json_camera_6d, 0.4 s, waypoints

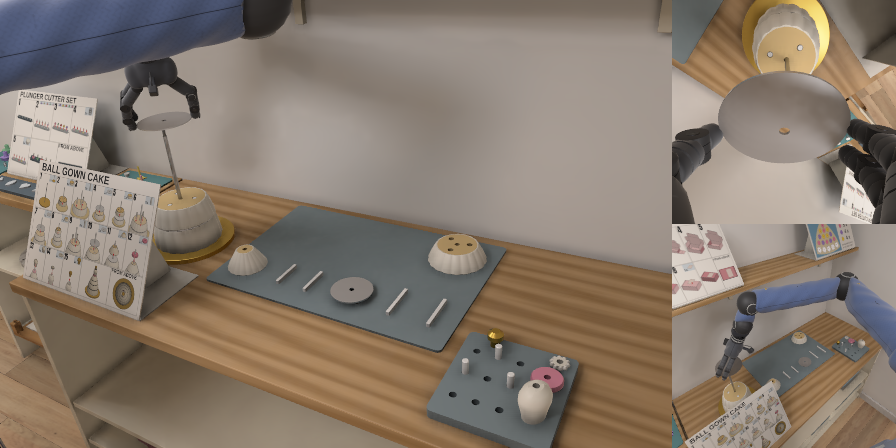R -413 -260 1445, -3 58 81, -98 14 -14, 124, tips 0 -75 176, 15 73 178, -15 70 178. Base. Camera 788, -10 -87 -49
{"arm": {"position": [-0.413, -0.260, 1.445], "rotation": [0.201, 0.799, -0.566, -0.979, 0.145, -0.143], "gripper": 0.124, "thumb": [0.000, -0.075, 0.176], "index": [0.015, 0.073, 0.178], "middle": [-0.015, 0.070, 0.178]}, "base": [0.000, 0.000, 0.000]}

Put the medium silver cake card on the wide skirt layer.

{"arm": {"position": [-0.421, -0.259, 1.453], "rotation": [0.203, 0.793, -0.574, -0.978, 0.140, -0.153], "gripper": 0.119, "thumb": [0.000, -0.072, 0.177], "index": [0.015, 0.070, 0.179], "middle": [-0.015, 0.070, 0.179]}, "base": [0.000, 0.000, 0.000]}
